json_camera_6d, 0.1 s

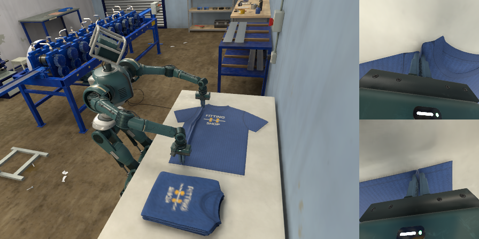R 15 247 1381, 6 81 59, -96 -12 27, 6. L 187 -109 1859, 6 81 59, 96 11 -26, 4. Base. Camera 1817, -7 -81 -58
{"right": {"position": [0.015, 0.247, 1.381], "rotation": [-0.283, 0.580, -0.764, -0.957, -0.117, 0.265], "gripper": 0.006}, "left": {"position": [0.187, -0.109, 1.859], "rotation": [0.275, -0.580, 0.767, 0.959, 0.114, -0.258], "gripper": 0.004}, "base": [0.000, 0.000, 0.000]}

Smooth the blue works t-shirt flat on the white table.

{"right": {"position": [0.015, 0.245, 1.379], "rotation": [-0.283, 0.578, -0.765, -0.957, -0.114, 0.267], "gripper": 0.007}, "left": {"position": [0.187, -0.110, 1.860], "rotation": [0.275, -0.580, 0.767, 0.959, 0.112, -0.259], "gripper": 0.000}, "base": [0.000, 0.000, 0.000]}
